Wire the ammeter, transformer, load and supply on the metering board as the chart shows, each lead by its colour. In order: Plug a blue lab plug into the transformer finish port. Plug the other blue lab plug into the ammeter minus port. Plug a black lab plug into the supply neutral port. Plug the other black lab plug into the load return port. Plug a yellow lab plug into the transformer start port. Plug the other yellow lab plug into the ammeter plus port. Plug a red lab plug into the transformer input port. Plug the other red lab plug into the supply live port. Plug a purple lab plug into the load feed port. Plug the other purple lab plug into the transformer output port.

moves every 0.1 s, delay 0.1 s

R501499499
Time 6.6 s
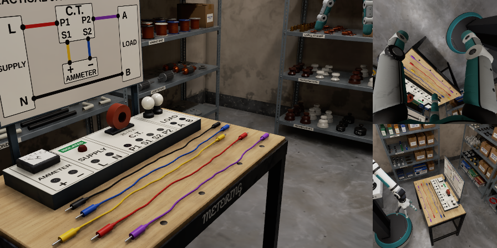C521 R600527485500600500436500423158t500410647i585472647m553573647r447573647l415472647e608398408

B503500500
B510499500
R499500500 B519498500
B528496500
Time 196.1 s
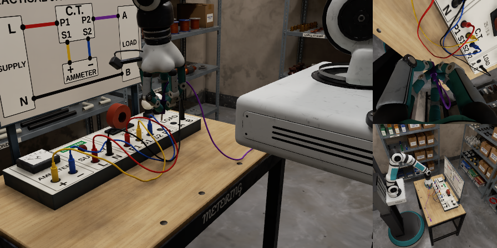C521 R489570470509599512560485579009t500478643i510497645m506506642r496506642l492497645e544433430

R498500559507501495500
R498500559507501495500
R498500559507500495500
R498500559507500496500
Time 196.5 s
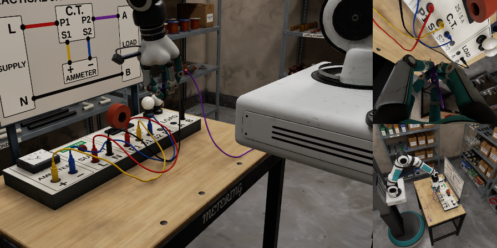C521 R488570496517596520559474576009t500478643i510497645m506506642r496506642l492497645e537439440

R498502558506501496500
R498510556506501496500
R498520551505500497500
R499529536504500498500
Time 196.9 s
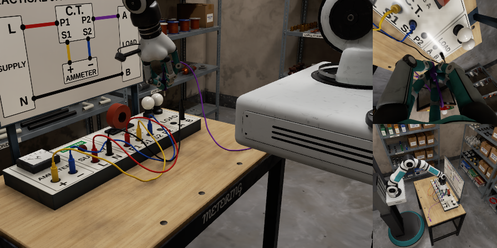C521 R487573525524593528558463572009t500478643i510497645m506506642r496506642l492497645e529451455

R500534520
R499531508
R500523502
R500512500
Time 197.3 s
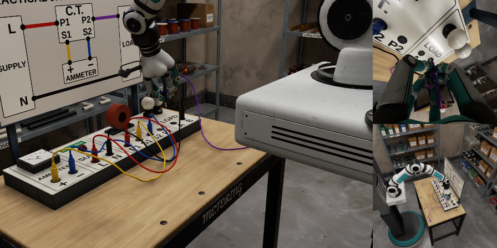C521 R486585533525592530558460571009t500478643i510497645m506506642r496506642l492497645e525459461

hold
hold
hold
hold
R505503497498500501500
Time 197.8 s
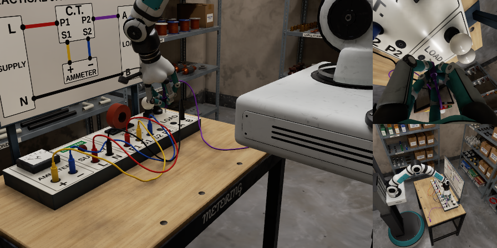C521 R486588533525592531558460571009t500478643i510497645m506506642r496506642l492497645e524461462

R509507493497500503500
R511509491496500504500
R512510491496500504500
R510509495497500503500
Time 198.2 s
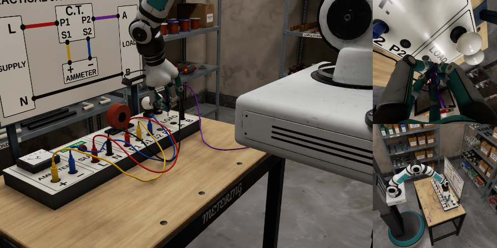C521 R489592530521594527559466573009t500478643i510497645m506506642r496506642l492497645e526459463

R508507500
R507507502
R506506502
R504505501
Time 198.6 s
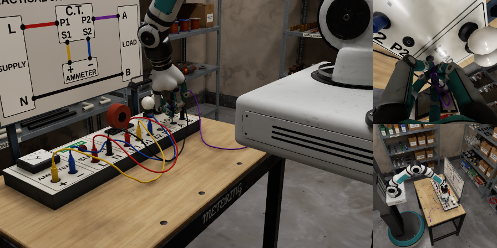C521 R492595530519595525560469574009t500478643i510497645m506506642r496506642l492497645e527460464

R502505500
hold
hold
hold
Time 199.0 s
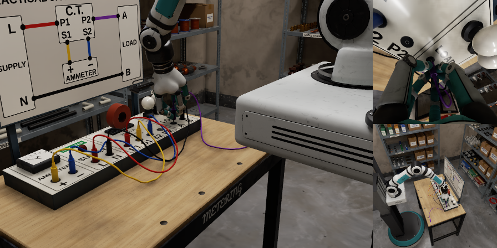C521 R493597530519595525560469574009t500478643i510497645m506506642r496506642l492497645e527461465

R501504499
R500508499
R500510500l528509477
R501510500
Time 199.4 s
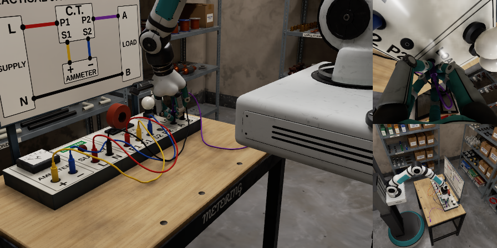C521 R493599530519595525560469574009t500479642i510498645m506506642r496506642l492498645e526463466

R501510499
R501510500
R501507500r513481483
hold
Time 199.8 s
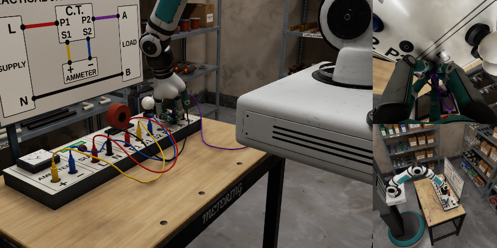C521 R493601530519595525560469574008t500479642i510498645m505507642r496506642l492498645e525464466

hold
R501502500
R501498500
R501497500
R501496500
hold
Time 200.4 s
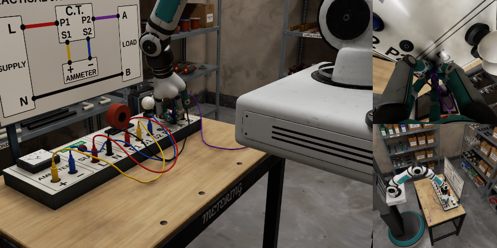C521 R493600530520595524560469574009t500479642i510498645m506506642r496506642l492497645e526463466

Rm485481482
Ri471509477
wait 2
R501500500
R501503500i472509477
R501503499t500510495i481506485m491489489r508489490l519506485
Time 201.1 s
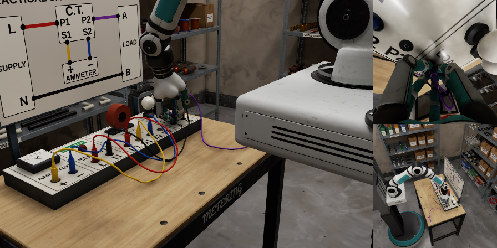C521 R493600530519595525560468574009t500478643i510498645m505506643r496506642l492497645e526463466

Rt500501501i500499496m502503499r497504500l499500496
Rt500495504i514494501m510514504r489515504l484495501
R501502500t500494504i515494502m510514504r488516505l483494502
Rt500495504i514494503r488516505l486495503
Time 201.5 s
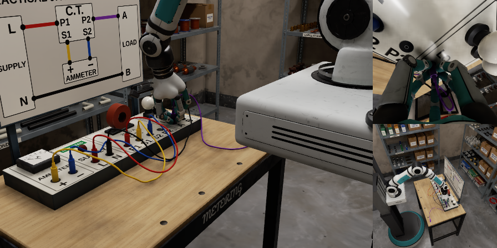C521 R492601530519595525560469574023t500476645i516495645m511514644r490514644l484495644e525463466

Rt500494503i507498501r491511502
Rr494507501l498499500
Rt500493502
R501500498
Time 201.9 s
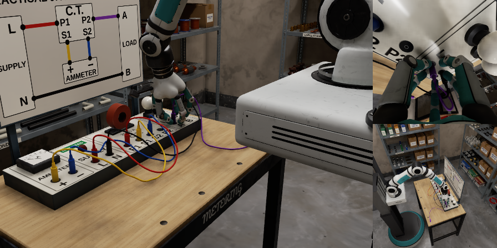C521 R492601530519595525560469574040t500476646i526492646m516521646r481526647l474492647e525463466

R500499497t500492503r500500501
Rr501499500
R501500498r502498500
Rr502497500
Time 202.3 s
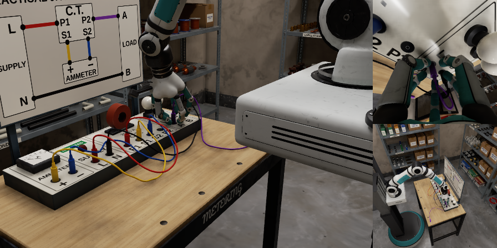C521 R492600529519595525560469574042t500473647i526492646m516522646r481526647l474492646e525463466

Rr502497500
Rr502497500
hold
hold
Rr501499499
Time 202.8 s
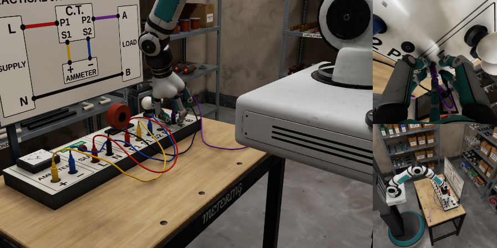C521 R492600529519595525560469574038t500472647i526492646m516522646r484522647l474492646e525463465

R502500499
R502497499
R501489499t500496501
R501478500t500499500
R502463500t500504498r499501500
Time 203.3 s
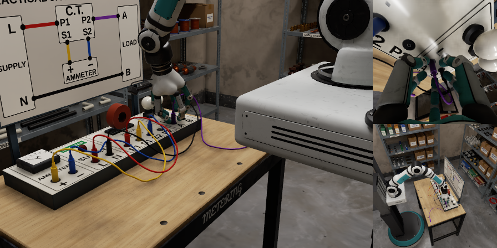C521 R492597529519595525560469574040t500468648i526492646m516522646r485521646l474492646e526461465

R502449499
R504442499499497500500t500500499i503499500m502504500r497504500l496499500
R508442499499491500500t500496500i505498500m503505500r497505500l495498500
R516452498498483501500
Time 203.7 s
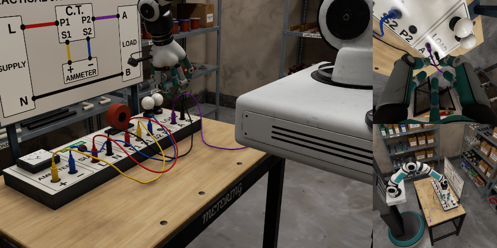C521 R493574529518595525557469576042t500470647i527491646m517523646r483523646l473491646e533450457

R524470497497474501500t500498500
R528484497496469501500
R528493497495469501500
R527498497496470501500
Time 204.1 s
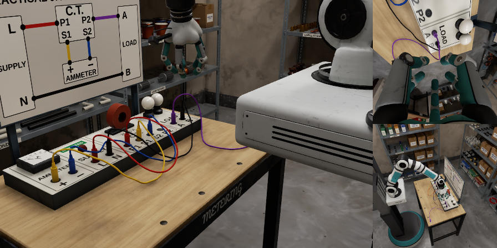C521 R504562528504597525517475595049t500468647i531490646m519526646r481526646l469490646e549437448

R527499497496470500500
R527499496496470499500
R526499496496470499500
R526499497496470499500
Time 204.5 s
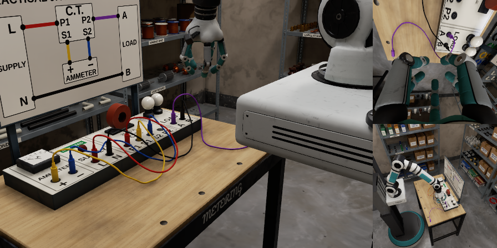C521 R514562526495598520478480595049t500468647i531490646m519526646r481526646l469490646e555435447

R527499497497469498500
R529500496497467497500
R531500496496465497500
R532499496496463496500
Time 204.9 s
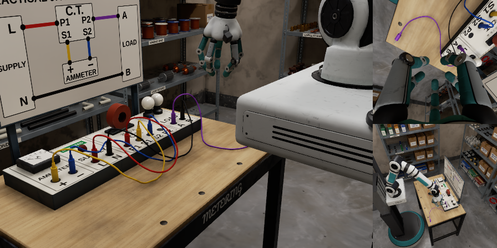C521 R526562525491599511435486574049t500468647i531490646m519526646r481526646l469490646e560434447

R532499496497462496500
R532499496498461495500
R533499496499461495500
R533499495499461495500
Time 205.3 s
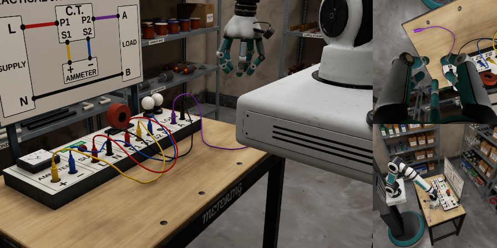C521 R540562523494600502404493526049t500468647i531490646m519526646r481526646l469490646e565434448

R533499495500461494500
R532499494501462494500
R532500494501462495500
R533502495502461495500
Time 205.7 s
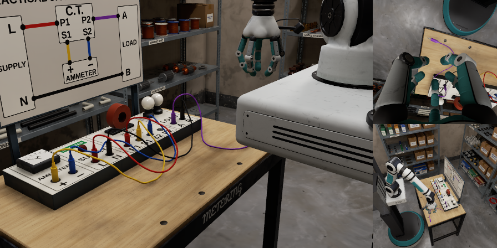C521 R555562521501600500406501467049t500468647i531490646m519526646r481526646l469490646e568433446

R534507494503461495500
R530519495503467496500
R523537496502477497500
R513551497502486498500
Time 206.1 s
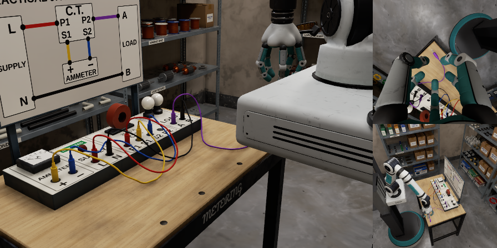C521 R569569520505600506436508424049t500467647i531490646m519527646r481526646l469490646e571432445

R500557499501494499500
R489553499
R480544498
R477532497
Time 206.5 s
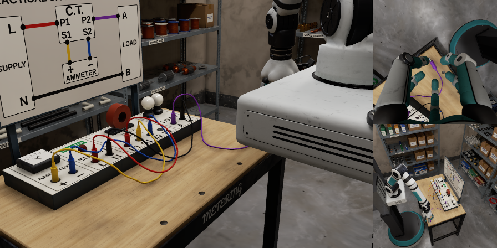C521 R567593519506600507443509418049t500467647i531490646m519527646r481526646l469490646e570441462

R480521497
R486511497
R494504498
hold
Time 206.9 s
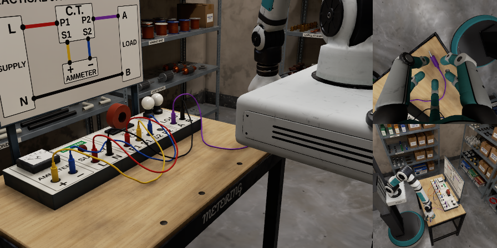C521 R560601518506600507443509419049t500467647i531490646m519527646r481526646l469490646e564447470

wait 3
R500499499
hold
R500499499
hold
hold
R500504499500504501500
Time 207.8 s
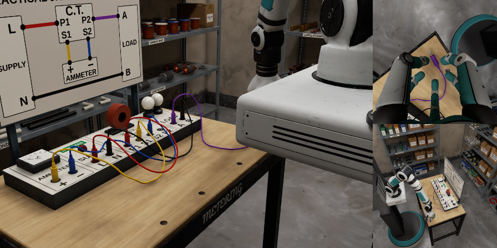C521 R559601518506600507443509419049t500467647i531490646m519527646r481526646l469490646e564447470

R499508498500508501500
R499510498500510500500
R499510499501509500500
R500512499501506500500
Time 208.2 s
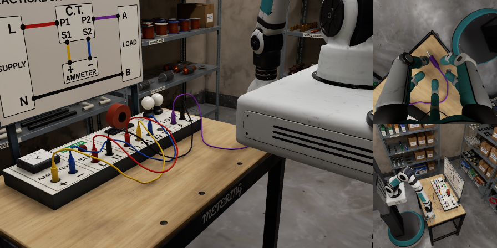C521 R559604518506600506435509425049t500467647i531490646m519527646r481526646l469490646e563449472

R501513499
R501512499
R501510499
R500507499
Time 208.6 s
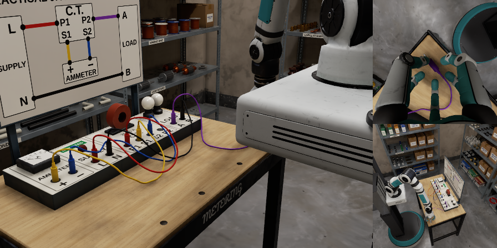C521 R559610518506600507431509429049t500467647i531490646m519527646r481526646l469490646e562453476

R500504499
R500503498
R500503498t500501500i497501500m498497500r501498500l503501500
Rt500501500i496502500r502497500l504502500
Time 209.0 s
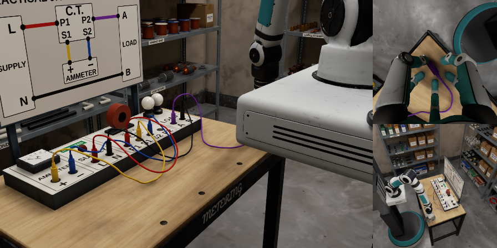C521 R559612518507600507431510429050t500466647i531490646m519526646r481526646l469490646e562455477

Ri496502500m498497500l504502500
Ri495501500m498497501r502497501l504502500
Ri495501500r502498501l504501500
Ri495501500m498497501r503497501l504501500
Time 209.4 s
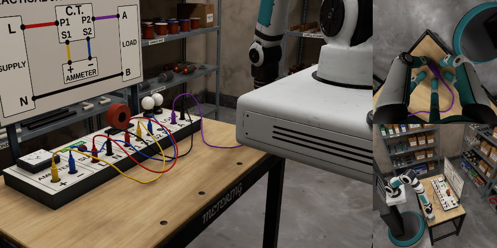C521 R559612518506600507431509429045t500467647i527492647m517523646r483523646l473492646e562455477

Ri495502500m497497500r503497500l505501500
Ri495502500m497497500r503497500l505501500
Ri495502500m497497500r503497500l505501500
Ri495502500m497497501r503497501l505502500
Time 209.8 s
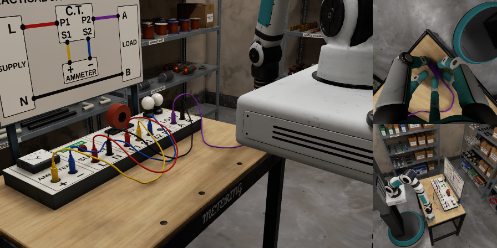C521 R559612518506600507431509429038t500467647i521493647m514519646r486520646l479493647e562455477

Rt500499500i495502500m498497501r502497501l505502500
Ri495502500m497497500r503497500l505502500
Ri494502500m497496500r503496500l505502500
Ri494502500m497496500r503496500l505502500
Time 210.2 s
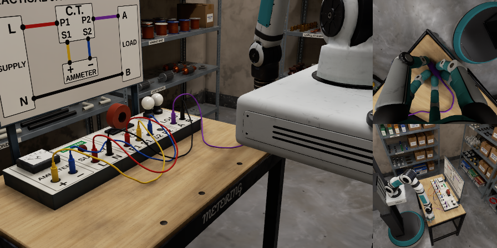C521 R559612518506600507431509429032t500467647i516495647m512516646r488516646l484495647e562455477

Ri499500499r502497500l505502499
R501502500i497501498m500499500r501499500l502501499
R501500500t500504499i492502496m497496497r503496497l506502496
R501495500t500505499i491503496m497495497r504495497l507502496
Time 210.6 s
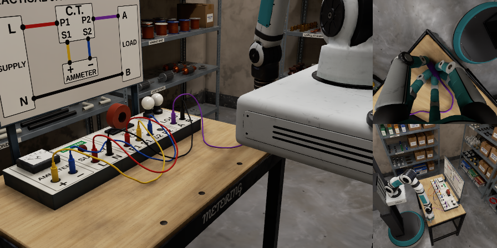C521 R559612518506600507431509429028t500466646i514496647m510513647r490513647l487496647e562455477

R501486500
R501477499
R501478499r503496497l507502496
R500489499
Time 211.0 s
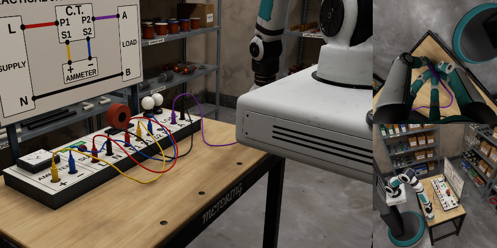C521 R559606518506600507431509429026t500468646i512496647m509513646r491512646l488496647e563451473

hold
hold
hold
R501493499t500509496i484505490m492490493r508491494l514504492
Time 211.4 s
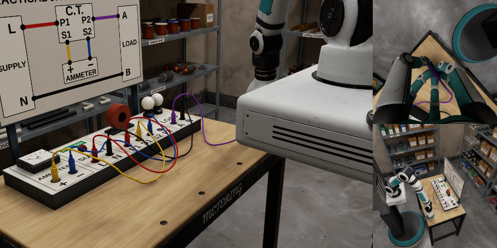C521 R559604518506600507431509429026t500468646i513496647m509513646r491512646l488496647e563449472

R501487499t500516492i474508481m486482485r514482486l523508483
R501485499t500522489i468510474m482476478r518477479l530510476
R500487499l530509476
R500489500i472509477m488482484r513482483l528509478
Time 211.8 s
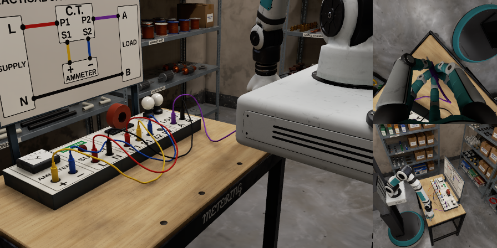C521 R559599518506600507431509429009t500477642i508497645m504506641r496506642l491497645e564445467

R501492500
R501495499
Rm487482484r514482483
hold
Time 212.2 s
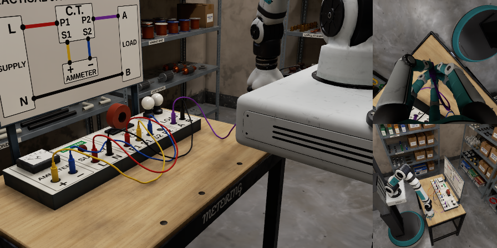C521 R559596518506600507431509429009t500477643i508497645m505506642r495506642l491497645e564444466

hold
R492494492
R482487483500499501500
R470478476498495502500
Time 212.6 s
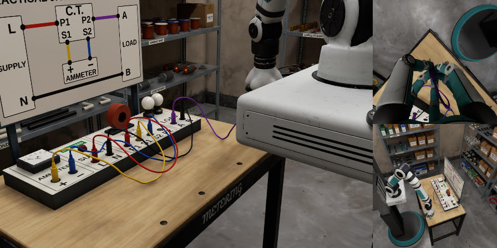C521 R556595515506600507431509428009t500477643i508497645m504506642r495506642l491497645e564443465

R461471474496491503500
R456467481494485505500
R453467490491480507500
R450469501489478507500
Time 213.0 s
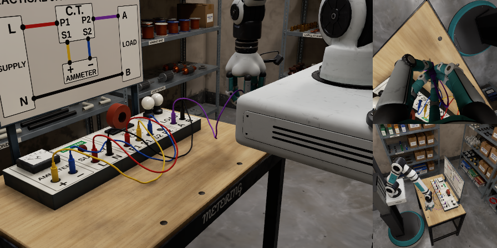C521 R539582506500600501444501417009t500477643i508497645m504506642r495506642l491497645e560436452

R448472509488477506500
R445479512488477505500
R443485512488478504500
R442492512488478503500
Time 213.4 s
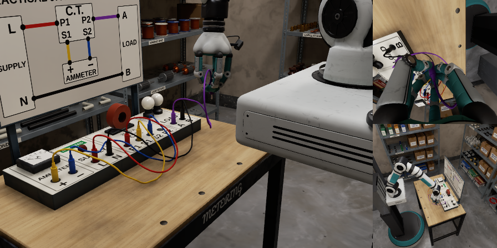C521 R512571509497598480480480404009t500477643i508497645m504506642r495506642l491497645e551441456

R442498512488478503500
R443508512488479502500
R448518511489481501500
R464529507493487500500t500514493i471510477
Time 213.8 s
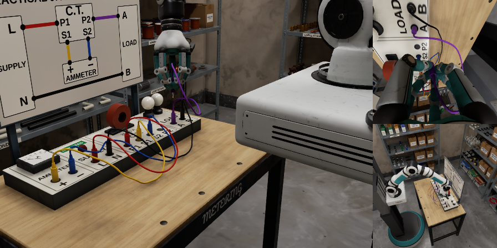C521 R489572513503593465508464407009t500477643i508497645m504506642r495506642l491497645e538453465

R480535503497493500500
R493531501r514481482
R499523500m487481483r515481482l529509477
R501512500i471509476
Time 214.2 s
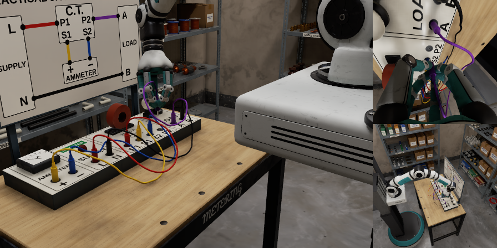C521 R481586514508591460517460410009t500478643i508497645m504506642r495506643l491497645e528469473

hold
hold
Rm486481482
hold
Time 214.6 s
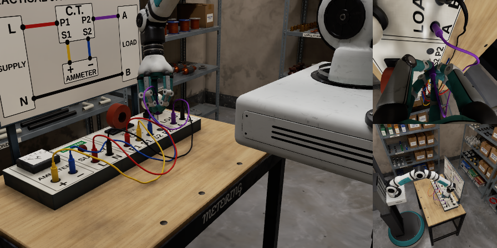C521 R481588514507592461517460410009t500478643i508497645m504506642r495506643l491497645e527471474

hold
hold
R504502500501500501500
R506506501503500501500
